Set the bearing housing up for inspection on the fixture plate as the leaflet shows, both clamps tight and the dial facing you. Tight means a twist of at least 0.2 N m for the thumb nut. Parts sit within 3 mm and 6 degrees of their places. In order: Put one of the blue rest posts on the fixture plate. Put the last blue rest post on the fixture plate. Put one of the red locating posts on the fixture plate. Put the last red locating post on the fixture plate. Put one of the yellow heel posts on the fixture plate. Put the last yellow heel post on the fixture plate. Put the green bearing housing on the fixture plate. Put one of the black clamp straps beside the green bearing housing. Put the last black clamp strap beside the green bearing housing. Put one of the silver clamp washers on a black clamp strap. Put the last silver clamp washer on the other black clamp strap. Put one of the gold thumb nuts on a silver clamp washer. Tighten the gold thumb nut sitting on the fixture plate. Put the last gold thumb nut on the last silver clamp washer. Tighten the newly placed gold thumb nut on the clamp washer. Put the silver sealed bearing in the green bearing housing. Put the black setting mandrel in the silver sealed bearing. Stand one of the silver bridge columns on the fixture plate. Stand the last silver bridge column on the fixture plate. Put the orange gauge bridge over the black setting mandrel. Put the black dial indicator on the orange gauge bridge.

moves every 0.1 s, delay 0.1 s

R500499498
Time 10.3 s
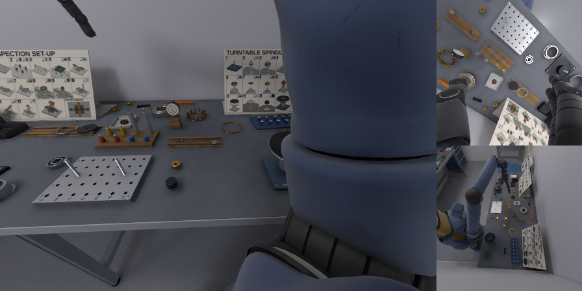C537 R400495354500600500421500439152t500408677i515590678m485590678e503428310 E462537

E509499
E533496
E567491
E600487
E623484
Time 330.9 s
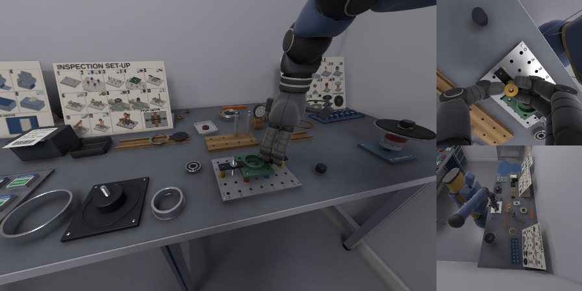C534 R540563330500600500440500420015t500480658i515517659m485519660e644468297 E497534

R500500500500534500500
R500500500499534500500
R500499500499533500500t500502499
R500499500500534500500
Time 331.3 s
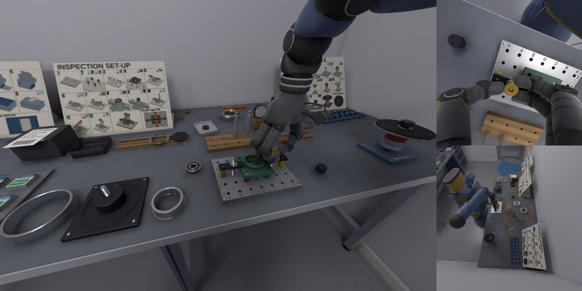C534 R540563330500600500409500458015t500480658i515517660m485519660e645470298 E497534

R500500499500534500500
R500500499500534500500
R500499499500534500500
R500499499500534500500
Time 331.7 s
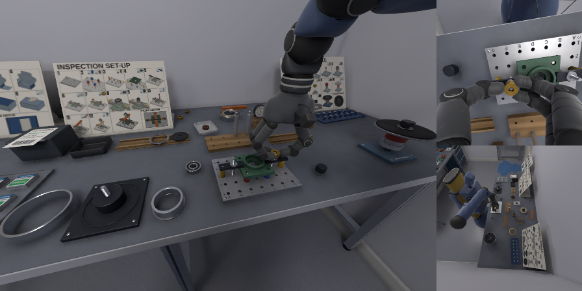C534 R540563330500600500400500507015t500480658i515518660m485519660e646471300 E497534

R500500499499534500500
R500500499499534500500
R500499500500534500500
R500499499500534500500
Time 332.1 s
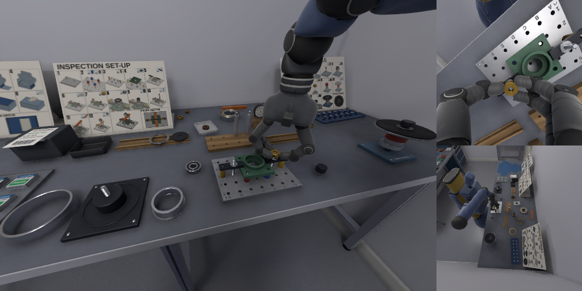C534 R540563329500600500415500553015t500480658i515518660m485518660e646473301 E497534

R500500499500534500500
R500500499499534500500
R500499499499534500500
R500500499500532500500
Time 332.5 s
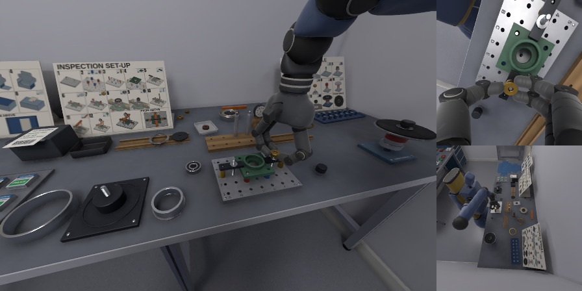C534 R539563329500600500451500587015t500480658i515518660m485517660e646474303 E497534

R500500499500520500500
hold
R500499499500501500500
hold
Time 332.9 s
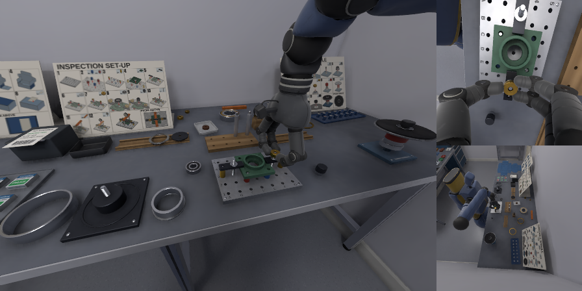C534 R539563329500600500473500596015t500480658i515517660m485517660e646475304 E497534

Re503500496
hold
hold
hold
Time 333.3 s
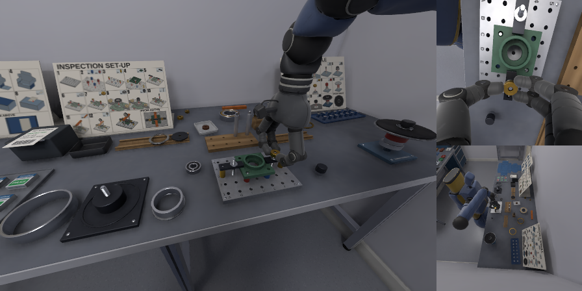C534 R539563329500600500473500596015t500479658i515517660m485517660e645474303 E497534

hold
R499499499
hold
hold
hold
R499499499500500500500
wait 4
Rt500501500i500498500m500498499
Rt500499500i500499500m500499500
Rt500498500i500502500m500502500
Rt500497500i500503500m500503500
Rt500496500i500505500m500504500
Ri500504500m500504500
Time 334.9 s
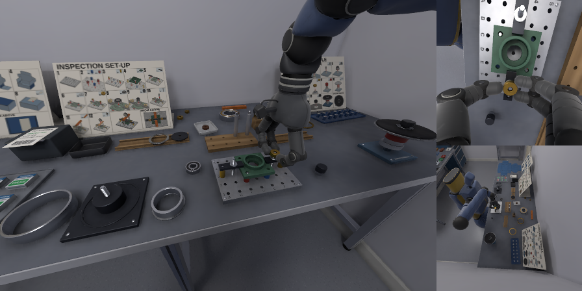C534 R539563329500600500473500596020t500477658i515519660m485519660e645474303 E497534

Ri500503500
Ri500502500m500503500
Ri500502500
hold
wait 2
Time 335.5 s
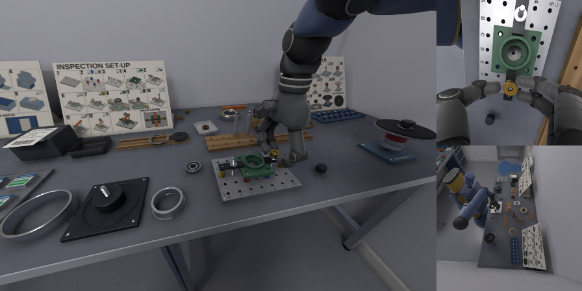C534 R539563329500600500473500596028t500474658i515524660m485524660e645474303 E497534

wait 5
R500499499500482500500e502491487
R501499500500464500500e502489484
R502498499500456500500
R501499500500455500500e504502497
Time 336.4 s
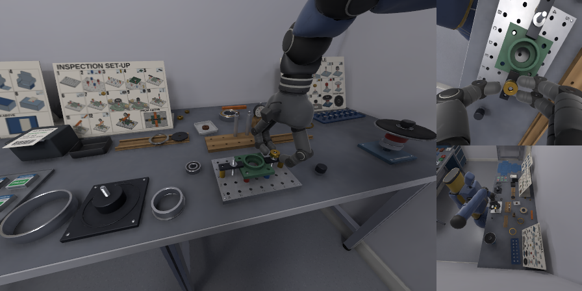C534 R539563329500600500443500582028t500474658i515524660m485524660e645471300 E497534

R501499501500453500500
R499499501500452500500e502501498
R499499500500451500500
R499499500500451500500e502500498
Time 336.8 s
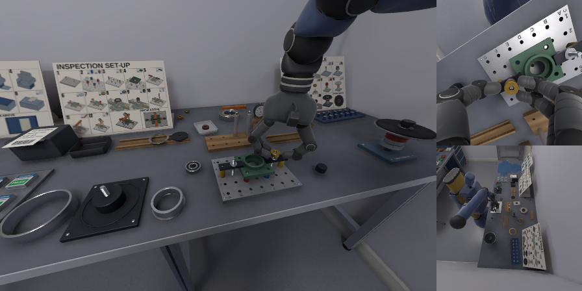C534 R540563330500600499407500536028t500474658i515524660m485524660e645470299 E497534

R499499500500451500500
R498499500501451500500e501500499
R498499500501450500500
R499498500500451500500e501500498
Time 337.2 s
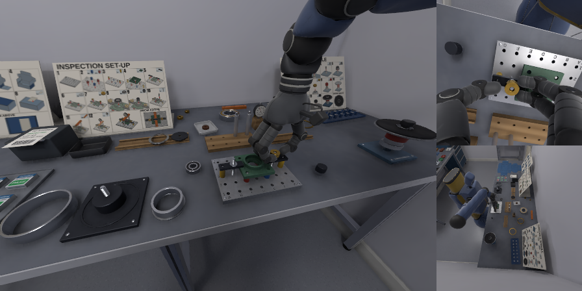C534 R540563330500600500410500457028t500474658i515524660m485524660e645470298 E497534

R499498500500451500500
R498498500500451500500e501500499
R498499500500450500500
R498499499500450500500e500499499
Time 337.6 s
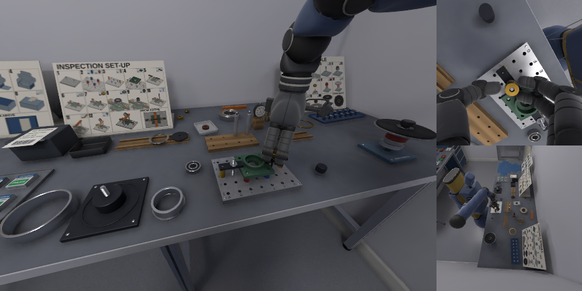C534 R539563331500600499461499408028t500474658i515524660m485524660e645469298 E497534

R498499499501451500500
R498499498501451500500e501499498
R498499498500451500500
R498498499500451500500e501500498
